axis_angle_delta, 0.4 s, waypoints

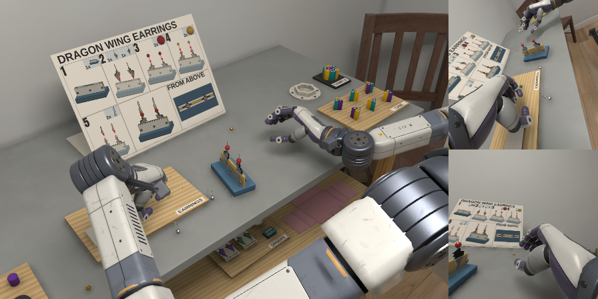R 614 33 70, 63 57 -52, 72 -18 68, 30, tips 15 25 124, 21 69 125, 4 69 125, -12 70 122, -27 72 109. L 501 407 65, 5 -6 -100, -64 76 -8, 13, tips 18 -27 106, 17 -67 108, 6 -43 74, -10 -41 66, -22 -39 59. Base. Camera -148 599 715, 70 -39 -60, -48 -88 0

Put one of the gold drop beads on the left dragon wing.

right position: 0.0 0.0 0.0; gripper: 3.0; thumb: 0.0 -0.1 0.0; index: 0.0 0.0 0.0; ring: 0.0 0.1 0.0; little: 0.0 0.0 0.0
left position: -6.5 14.9 -2.7; rotation: 0.68 0.74 0.03 0.3; gripper: 1.3; thumb: 0.0 0.1 0.0; index: 0.0 0.0 0.0; middle: 0.0 0.0 0.0; ring: 0.0 0.0 -0.1; little: 0.0 0.0 -0.1
base: 0.0 0.0 0.0
